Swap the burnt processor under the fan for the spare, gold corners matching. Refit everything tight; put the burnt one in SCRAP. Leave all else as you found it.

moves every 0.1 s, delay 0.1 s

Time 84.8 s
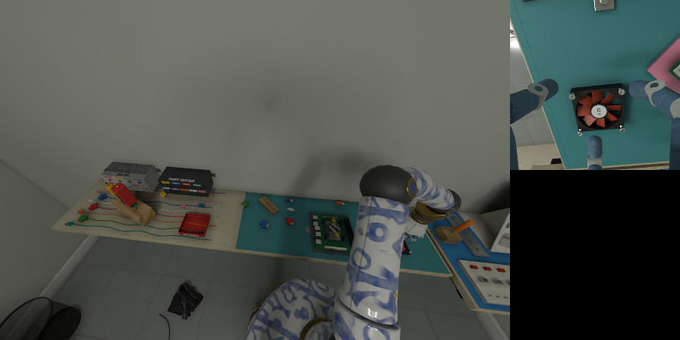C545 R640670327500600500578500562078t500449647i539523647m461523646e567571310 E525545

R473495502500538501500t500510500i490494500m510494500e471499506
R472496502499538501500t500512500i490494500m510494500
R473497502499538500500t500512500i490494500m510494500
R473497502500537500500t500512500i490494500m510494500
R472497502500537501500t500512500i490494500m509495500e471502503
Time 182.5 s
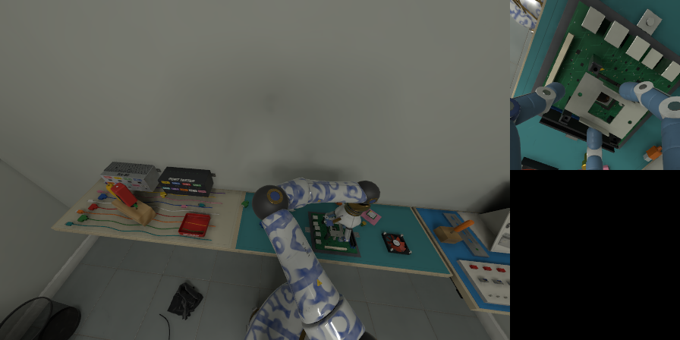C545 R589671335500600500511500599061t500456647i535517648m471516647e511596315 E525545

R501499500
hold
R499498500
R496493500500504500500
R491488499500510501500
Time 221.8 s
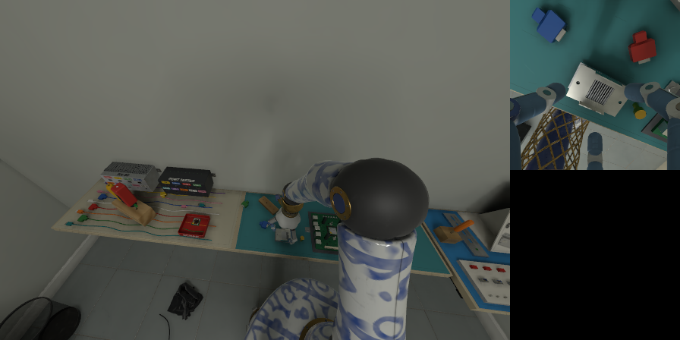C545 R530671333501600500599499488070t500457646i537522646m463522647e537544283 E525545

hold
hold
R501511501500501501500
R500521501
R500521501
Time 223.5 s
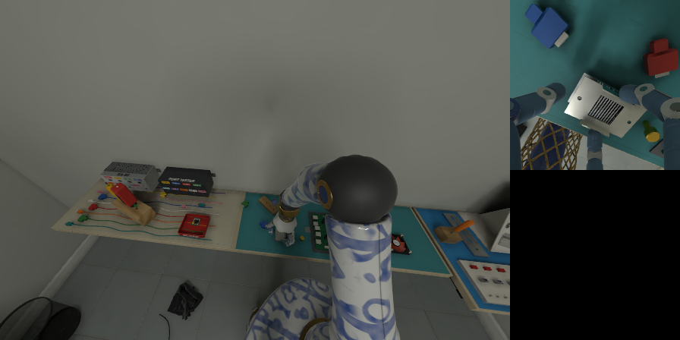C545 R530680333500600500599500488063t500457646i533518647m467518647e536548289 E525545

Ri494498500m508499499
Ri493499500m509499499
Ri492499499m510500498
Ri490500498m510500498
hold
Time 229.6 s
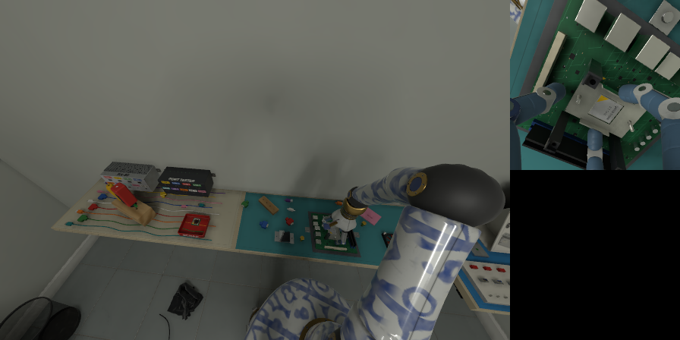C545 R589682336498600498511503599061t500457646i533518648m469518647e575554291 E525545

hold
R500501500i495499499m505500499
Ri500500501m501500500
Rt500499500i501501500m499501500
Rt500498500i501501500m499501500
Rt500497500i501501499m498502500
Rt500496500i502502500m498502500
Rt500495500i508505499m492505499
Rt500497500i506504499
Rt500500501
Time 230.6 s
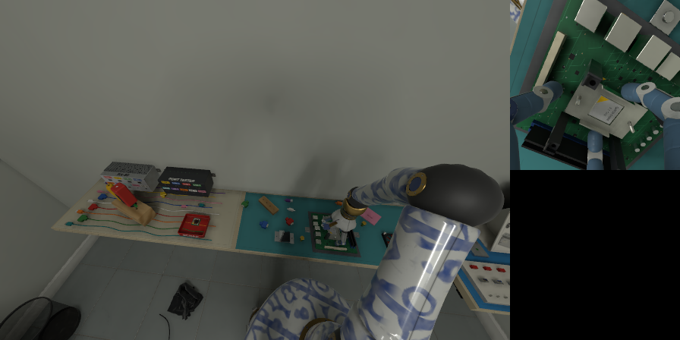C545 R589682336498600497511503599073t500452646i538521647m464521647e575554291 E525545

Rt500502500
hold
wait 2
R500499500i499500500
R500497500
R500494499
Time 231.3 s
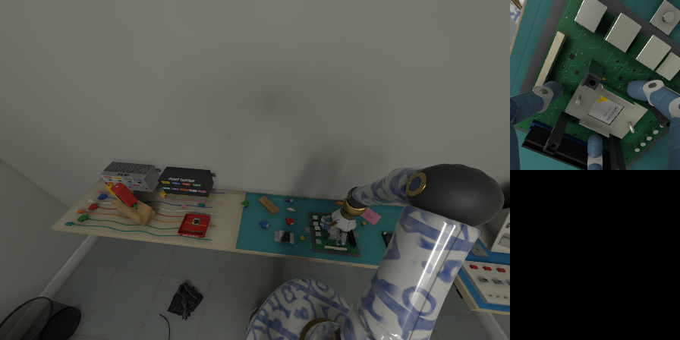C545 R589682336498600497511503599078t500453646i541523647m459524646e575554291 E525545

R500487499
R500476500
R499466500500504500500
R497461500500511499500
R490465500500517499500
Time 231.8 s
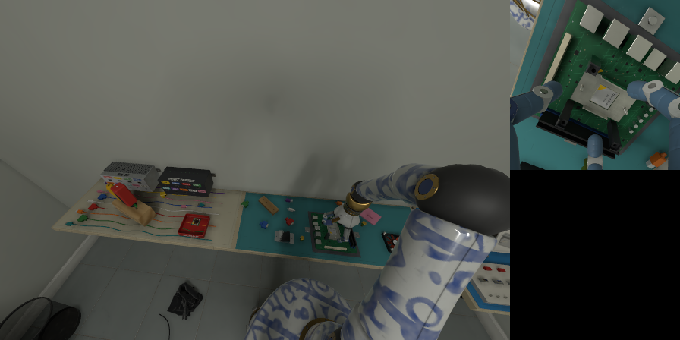C545 R588670336499600498516502599077t500453646i540523647m459524646e570546283 E525545

R480473499500521500500
R467484498500526500500
R455494499500532499500
R448502498500536499500
R446509498500538500500
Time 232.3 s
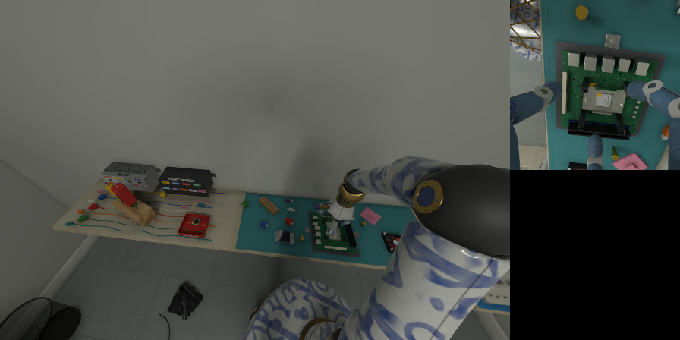C545 R574660335499600499555501583077t500453646i540523647m459524646e560541278 E525545

R446515498500539500500
R446518498500540500500
R448519498501538500500
R451520497501536500500
R459518498501531500500
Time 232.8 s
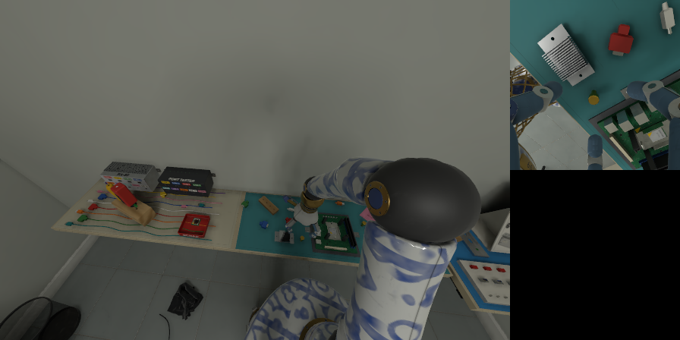C545 R545668334500600499597500526077t500453646i540523647m459524646e546542282 E525545

R470514499500524500500
R481508499500515501500
R492503499501506501500
hold
R501500500500500500500
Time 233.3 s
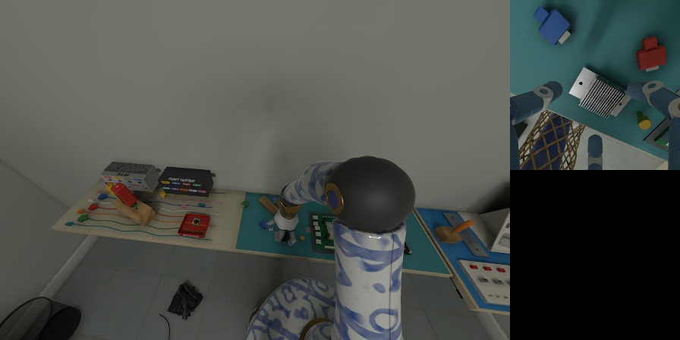C545 R530674333500600500599500488077t500453646i540523647m459524646e537545285 E525545

hold
hold
R499511500500501500500t500505500i496498500m504497500
R498522500t500506499i492495499m508495499
R499522500t500502500i498499500m502499500
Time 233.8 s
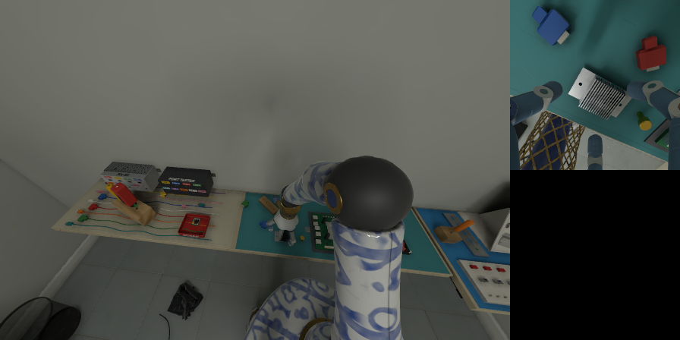C545 R530678333500600500599500487074t500455646i539522647m461523646e536548289 E525545

R500515500t500503500i496497500m504498500
R500508499t500500501i501501501m499501501
hold
hold
hold
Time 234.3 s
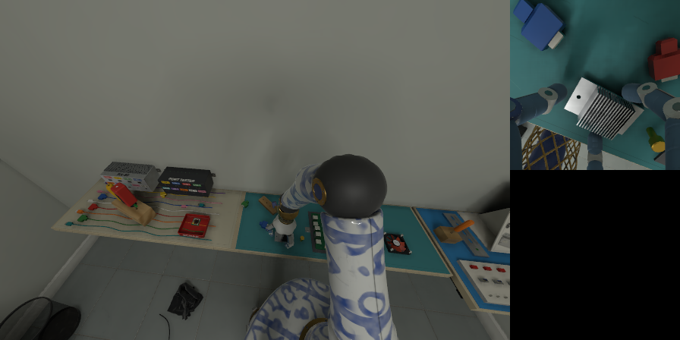C545 R530684333500600500599500487068t500458647i536521647m464521647e535550292 E525545

Ri491495501m508495501
hold
Ri491494500m509495501
Ri490494499m510494500
Ri489494498m511494499
Ri488495498
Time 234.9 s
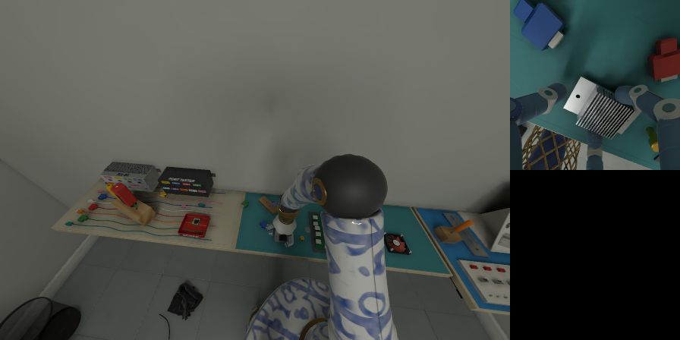C545 R530684333500600500599500487056t500458647i529515648m470516649e535550292 E525545

Rm510498498
Ri489499498
R500500500
hold
hold
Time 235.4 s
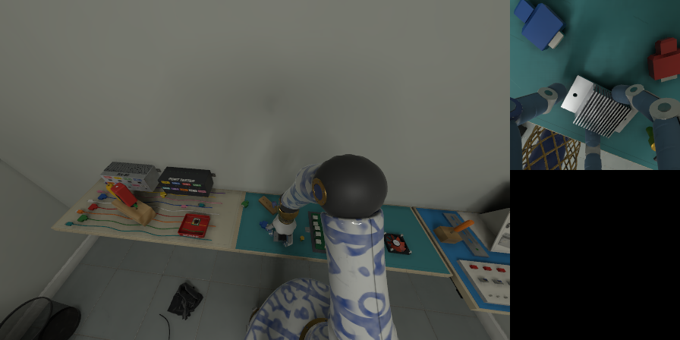C545 R530683333500600500599500487054t500458647i528513649m471514649e535550292 E525545

R501499500
R502497500
R502495500
R501493500
R500491500
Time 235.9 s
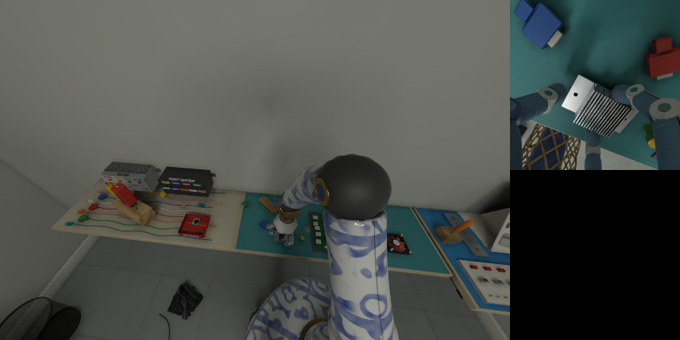C545 R531682333500600500599500487054t500458647i528513649m471514649e536549291 E525545

R500489499
R500488500
R500487500
R500492500
R500497500
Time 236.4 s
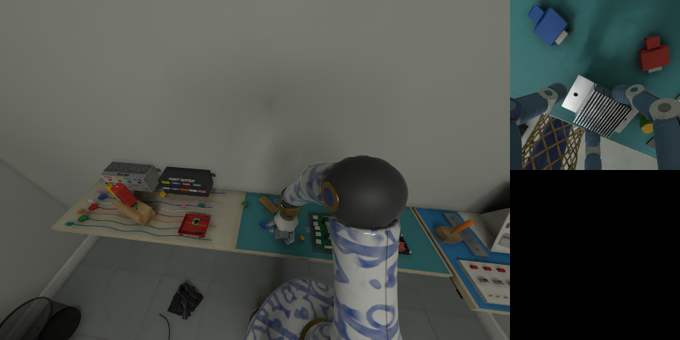C545 R531676333500600500599500487054t500458647i528513649m471514649e537546287 E525545

hold
hold
R507490500500493500500
R516481501500484500500
R528475501500475500500
R539474502500469500500
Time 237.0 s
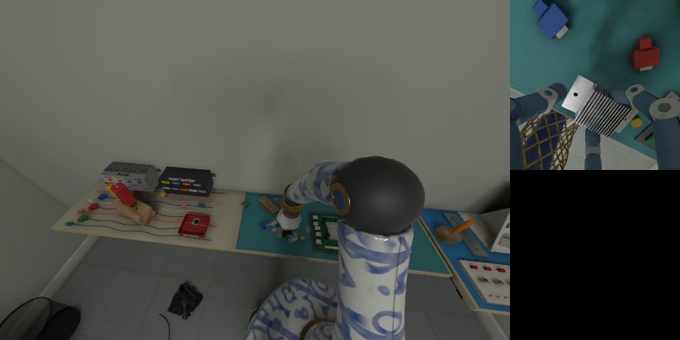C545 R535671333500600500600500504054t500458647i528513649m471514649e542543282 E525545

R546476503499466500500
R548478503499466500500
R549481503499465500500
R550485503500465500500
R552490503500465500500
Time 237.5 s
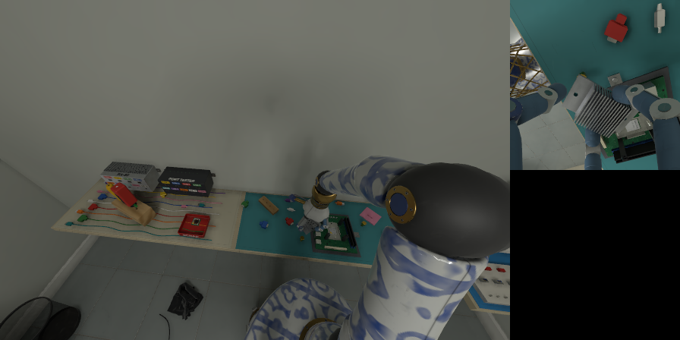C545 R558659335499600499582501558054t500458647i528513649m471514649e552540276 E525545

R552495503499465500500
R548504503499467500500
R540514503500470500500
R527525502501473500500
R515533501501477499500
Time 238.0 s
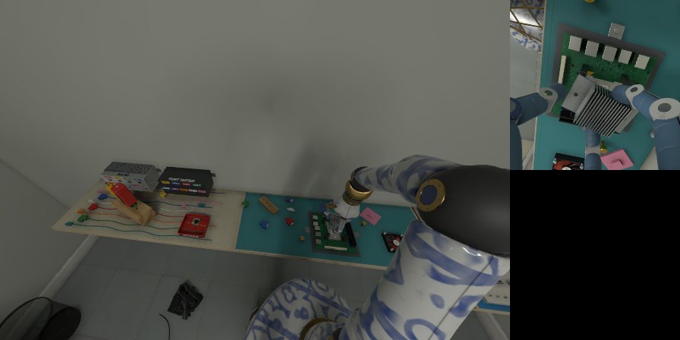C545 R584660336499600498532502595054t500458647i528513649m471514649e565543279 E525545

R506533501500486499500
R501527500
R500515500
hold
hold
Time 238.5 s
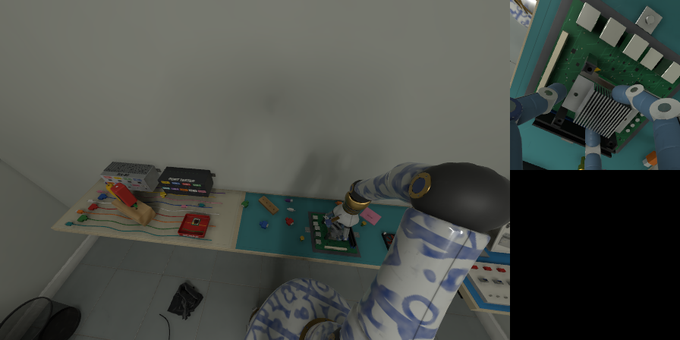C545 R589674337499600498511502599054t500458647i528513649m471514649e571550287 E525545

hold
R499503500
R499505500
R500505500
R500505499
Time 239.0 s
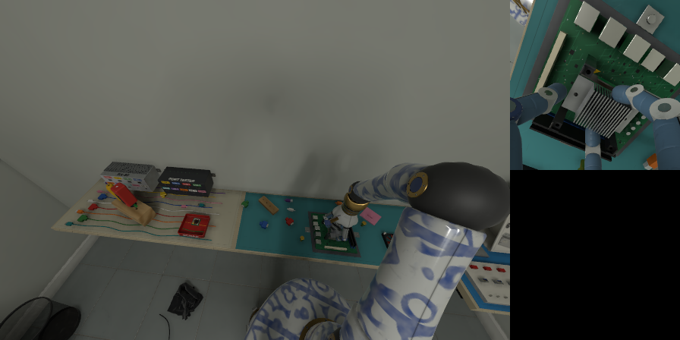C545 R588676337500600499511501599054t500458647i528513649m471514649e571550288 E525545

R500504499
R500502500
R501501501
hold
R500500501
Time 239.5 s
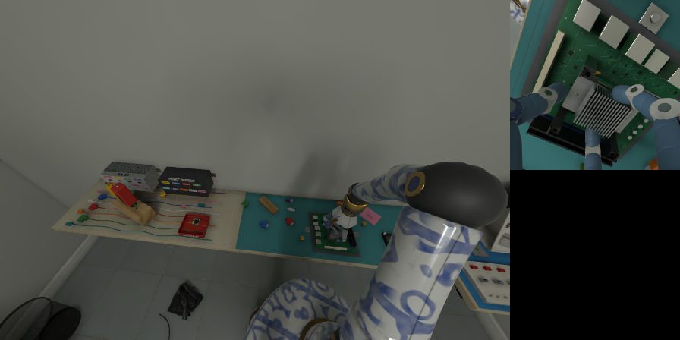C545 R589678337500600498511502599054t500458647i528513649m471514649e572551289 E525545

R499500500
R499500499
R499499498
R500499499
R501500500
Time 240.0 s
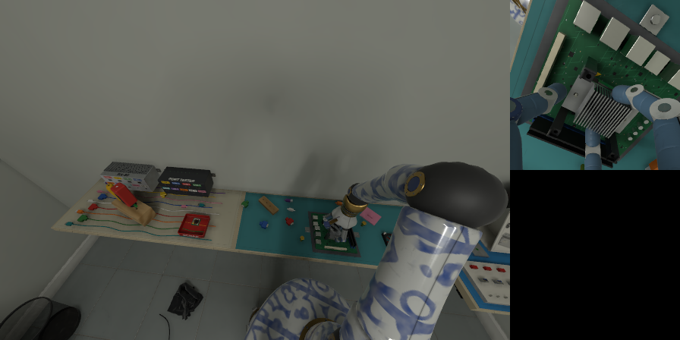C545 R588678336500600499511501599054t500458647i528513649m471514649e572551289 E525545

hold
R500501500
R500502500
R500503501
R500503500
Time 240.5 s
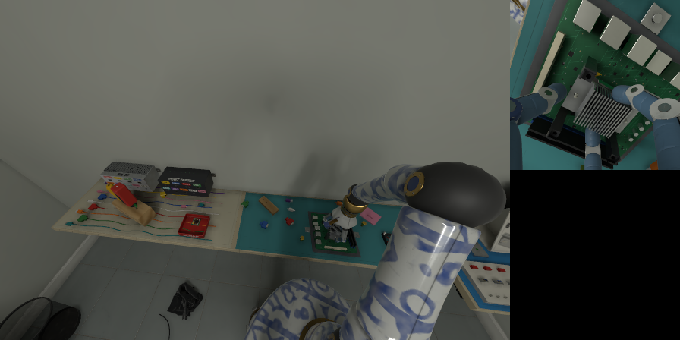C545 R588679337500600499511501599054t500458647i528513649m471514649e572552290 E525545

R500502500
hold
hold
R500501499i492499498m508499498
Ri497500500m503500500
Ri501500500m499500500
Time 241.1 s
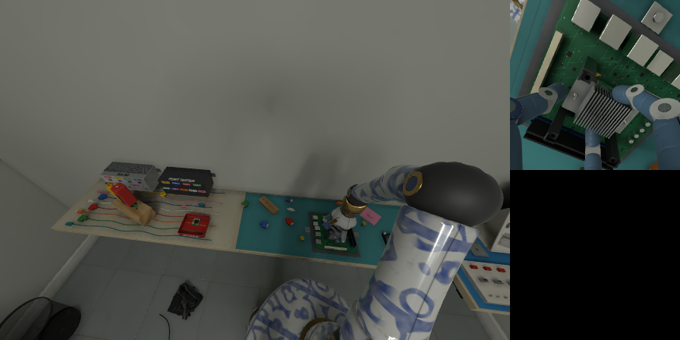C545 R589679337500600499511501599054t500458647i528513649m470514649e572552290 E525545

Rt500498500i501501500m499501500
Rt500497500i502501500m498501500
Rt500496500i502502500m498502500
Rt500494500i505504499m495504499
Rt500493500i509507498m491507498
Rt500496500i508507498m493506498
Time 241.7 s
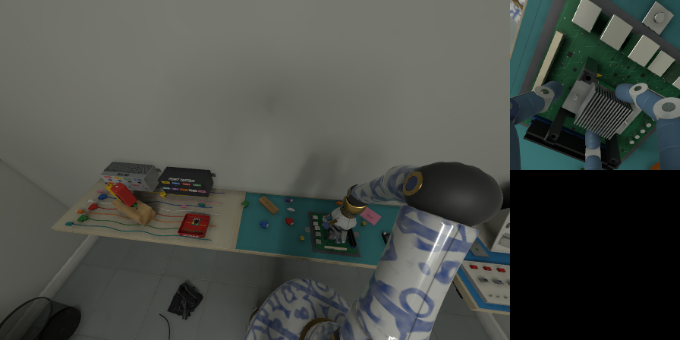C545 R588680337500600499511501599068t500451647i534517648m465518648e573552290 E525545

Rt500500499i505505499m496504499
Rt500503500i501502499m500502499
Rt500504500
Rt500505500
R500499500t500504500
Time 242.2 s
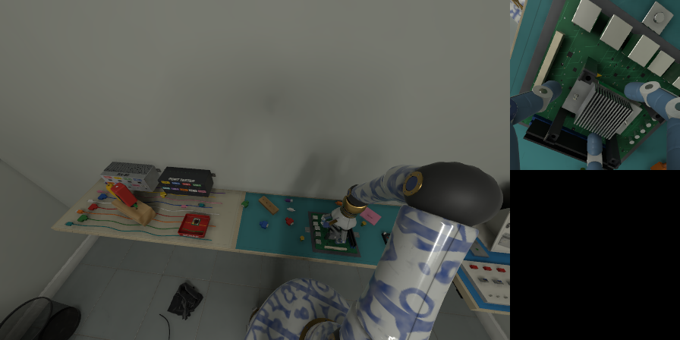C545 R588680337500600499511501599073t500453647i538522647m462522647e573552290 E525545

R500498500
R500496500
R500493500
R500489500
R500488500
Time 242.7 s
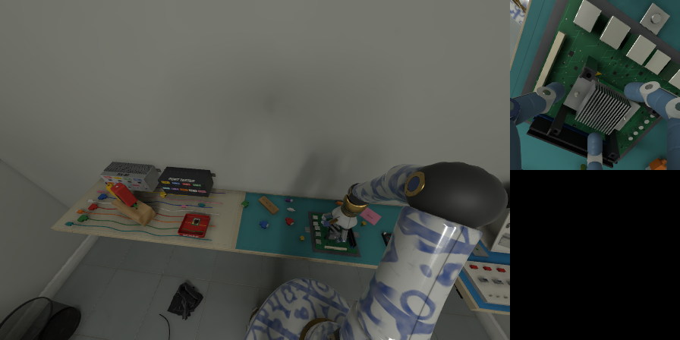C545 R588677337500600499511501599071t500456647i538522647m462522647e572550288 E525545

R500492500
hold
hold
hold
R500489500t500503500i497499500m503499500
R502478500t500508500i493496500m507496500
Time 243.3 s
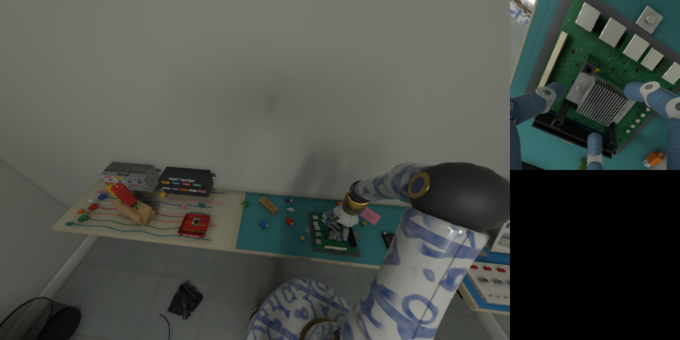C545 R588675337500600499511501599071t500456647i538522647m462522647e571550287 E525545

R508479501t500512500i489494500m510494500
R518486505t500512500i489494500m510494500
R531494509500501500500t500512500i489494500m511494500
R541500511t500512500i490494500m511494500
R547505512t500505499i494496498m506497498
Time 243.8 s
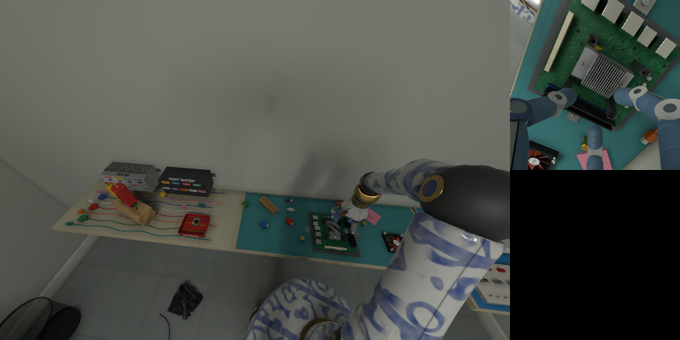C545 R596666339500600499511501599044t500470647i526515647m473516647e573548284 E525545

R550509513t500514494i482489491m518489491
R548512513501500499500t500502500i498499500m503498500
R542514511t500509497i490494496m510494496
R531514508t500495503i506504504m494504504
R521512506t500497502m496503503
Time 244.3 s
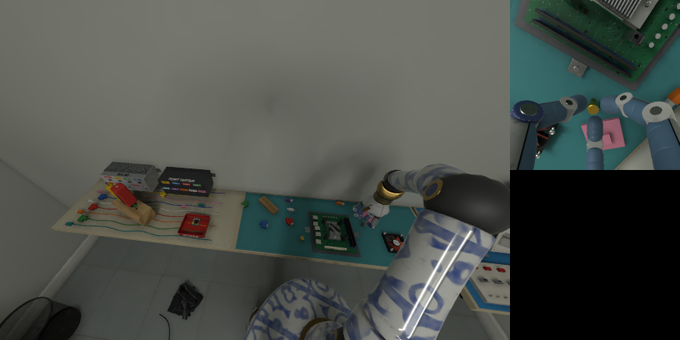C545 R621671345499600499512501599017t500482645i514508644m486508644e587560291 E525545

R510507503501500500500
Rt500498501
R500500500m499500500
hold
R500501500
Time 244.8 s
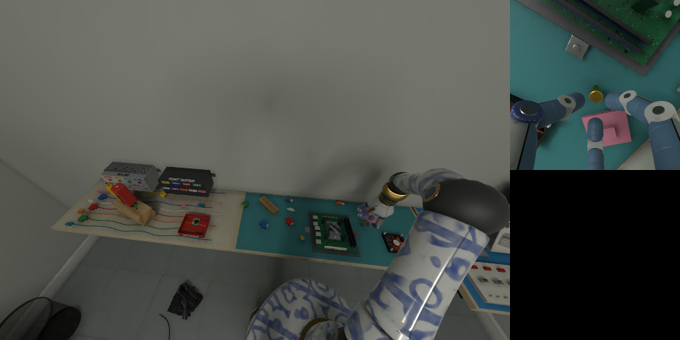C545 R627675347499600500512500599026t500479647i518511646m482511647e590564292 E525545

R500508500
R500516501
R500516501
R499512500
hold
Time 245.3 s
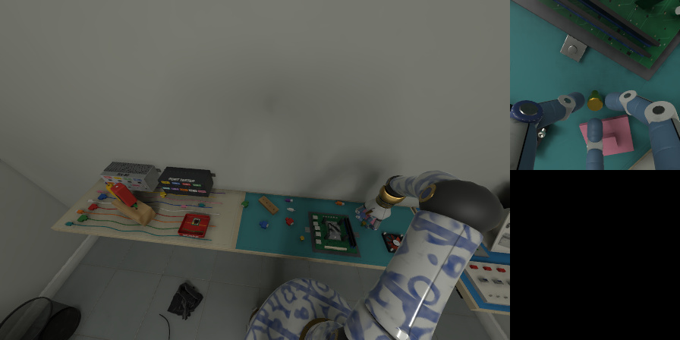C545 R627680347499600500512500599026t500479647i518511646m482511646e592567294 E525545

R500502500
hold
hold
Rt500503500i499499500m502499500
R500499500t500505500i497498500m504498500
Rt500505500
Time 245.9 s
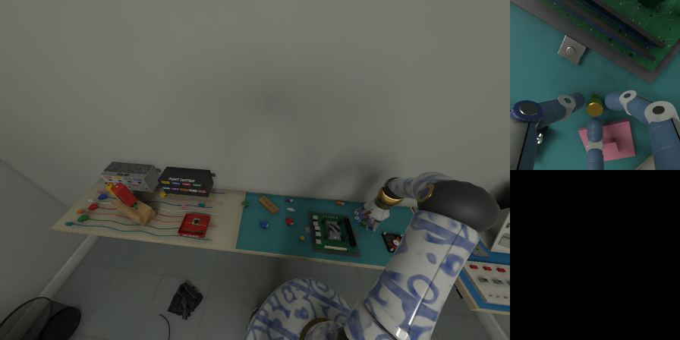C545 R627682347500600500512500599026t500479647i518511646m482510646e592568295 E525545

Rt500505500i496498500m504498500
Ri496498500m503498500
Rt500501500i499500500m501499500
Rt500504498i495497497m506497497
Rt500508496i491495495m509495495
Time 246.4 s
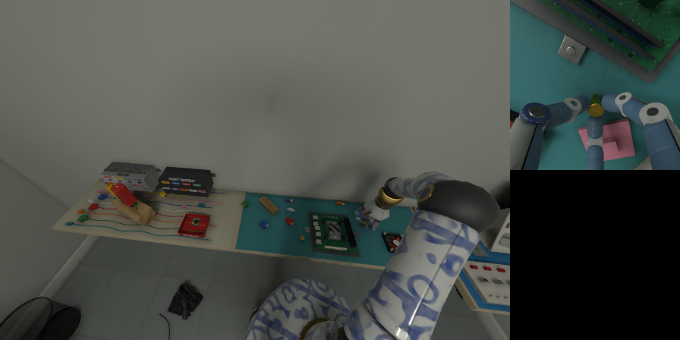C545 R627682347500600500512500599016t500485647i514509647m486508647e592567295 E525545

hold
Ri492495496m509495496
Rt500507497
R500498500i491494496
R500494500500499499500m509494495
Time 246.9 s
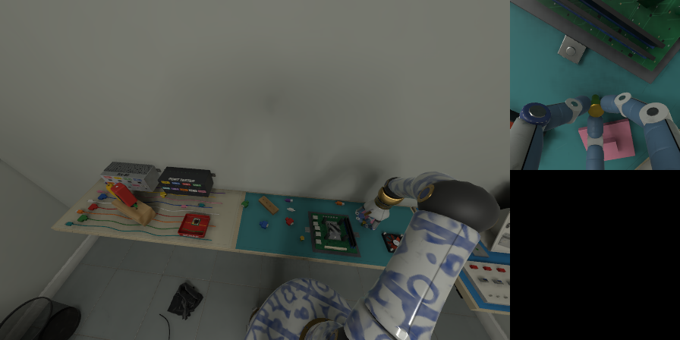C545 R627682347500600500512500599013t500486646i513508646m488507646e592567295 E525545

R499484500500496499500t500508496i490494495
R497474499500489500500
R490471499500473501500m510494495
R481472500500458500500m510494494
R474475501500451500500t500509495i488493493m511493493
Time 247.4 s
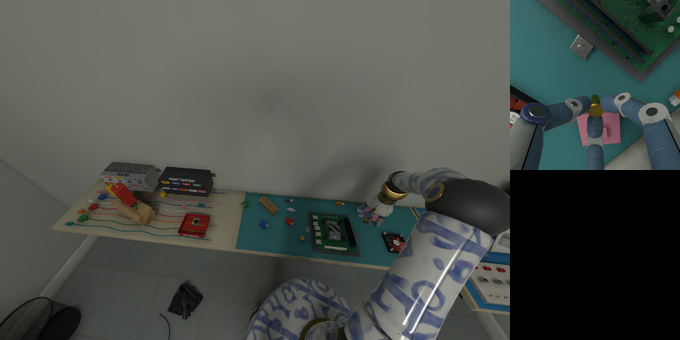C545 R624671347500600500482500598013t500486646i513508646m488507646e589560289 E525545

R470478500499449500500t500510495m512493493
R469481500499448500500
R467484500500449501500
R466487500500449501500
R465491500499449500500
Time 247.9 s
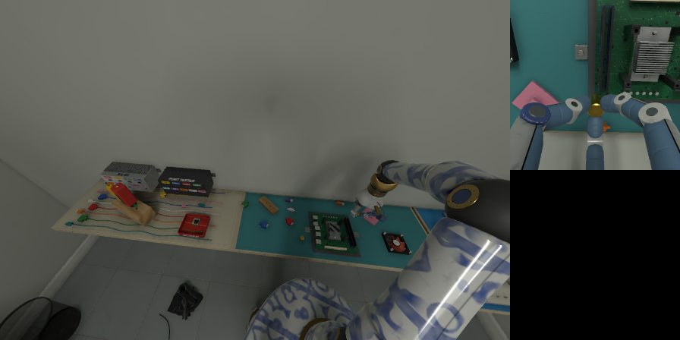C545 R609661347500600500413500550012t500486646i513507646m488507646e586553282 E525545

R466497500499449500500
R468505500500451501500e505501497
R476516500500455501500
R486526500500461500500
R493529501500476500500
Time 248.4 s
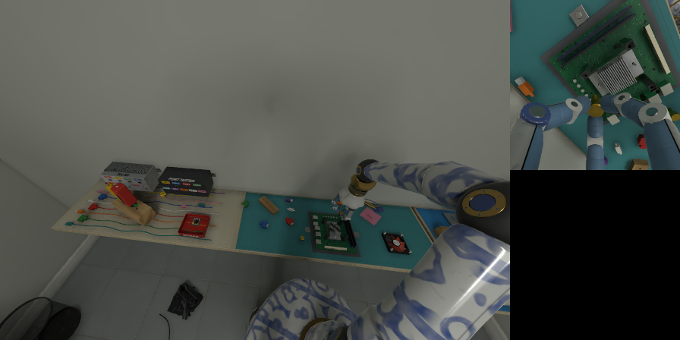C545 R592662347500600500409500459012t500486646i513507646m488507646e586552280 E525545

R498526500
R500516499
hold
R500500500
hold
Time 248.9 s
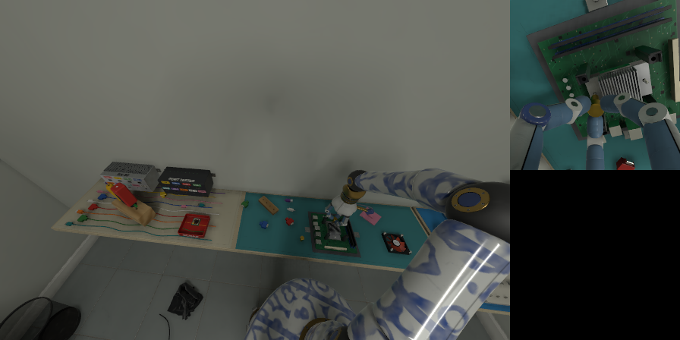C545 R590672347500600500419500441012t500486646i513507646m488507646e590557285 E525545

R500500500500497500500
R500501500500483500500
R499502500500468500500
R499503500500461500500
R500503500500460500500
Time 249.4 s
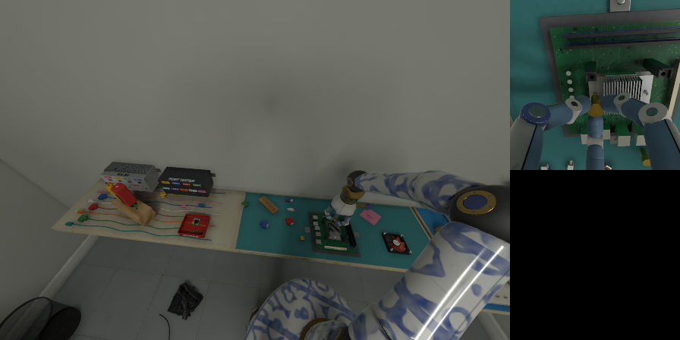C545 R590673347500600500449500414012t500486646i513507646m488507646e593559284 E525545

R501503500500460500500
R501502500500463500500
R500501500500477500500
hold
R499501500
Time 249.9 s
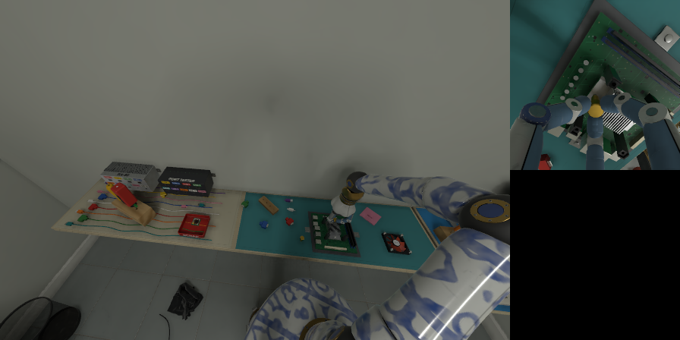C545 R590674347500600500498500400012t500486646i513507646m488507646e598562282 E525545

R500501499500500500500
hold
hold
R500501500
R500502501500504500500
